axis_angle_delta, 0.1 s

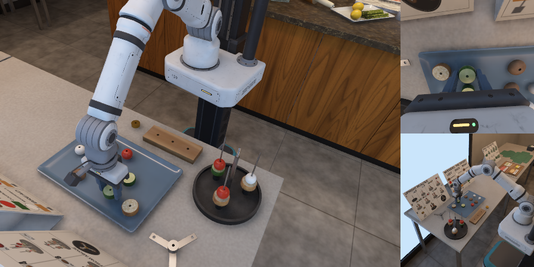R 679 138 43, 0 0 -100, 11 -99 0, 42. Base. Camera 931 534 708, -63 -35 -70, -57 82 10

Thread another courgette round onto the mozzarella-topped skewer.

position: -0.4 0.5 3.4; gripper: 3.9
base: 0.0 0.0 0.0
